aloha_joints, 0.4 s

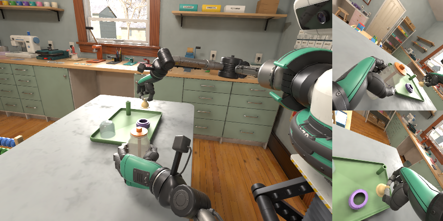R joints 97 58 -77 98 -129 88 -106, 620 -318 895, 0 0 -100, 80 -59 0, 1, tips 17 34 106, 19 56 108, 7 45 62, -10 41 56, -22 42 51. L joints 39 49 -47 120 8 -20 127, 550 14 883, 23 -96 -18, -97 -23 -1, 49, tips 15 -12 124, 21 -76 125, 4 -76 125, -13 -78 121, -27 -90 109. Torso joints 155. Base. Camera 423 410 1174, 13 -91 -39, -99 -16 5
[0.685, 0.851, -0.818, 2.094, 0.133, -0.353, 2.216, 0.51, 0.015, -0.012, 0.124, 0.021, -0.076, 0.125, 0.004, -0.076, 0.125, -0.013, -0.078, 0.121, -0.027, -0.090, 0.109, 1.690, 1.011, -1.336, 1.718, -2.247, 1.537, -1.843, 0.01, 0.017, 0.034, 0.106, 0.019, 0.056, 0.108, 0.007, 0.045, 0.062, -0.010, 0.041, 0.056, -0.022, 0.042, 0.051, 0.155, 0.000, 0.000, 0.000]

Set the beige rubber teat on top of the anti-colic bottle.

[0.686, 0.851, -0.820, 2.091, 0.134, -0.355, 2.215, 0.36, 0.012, -0.025, 0.123, 0.021, -0.068, 0.124, 0.004, -0.071, 0.123, -0.013, -0.077, 0.122, -0.027, -0.090, 0.109, 1.745, 0.963, -1.308, 1.847, -2.167, 1.529, -1.965, 0.00, 0.018, 0.038, 0.103, 0.020, 0.049, 0.105, 0.007, 0.045, 0.062, -0.010, 0.043, 0.056, -0.021, 0.041, 0.051, 0.154, 0.000, 0.000, 0.000]
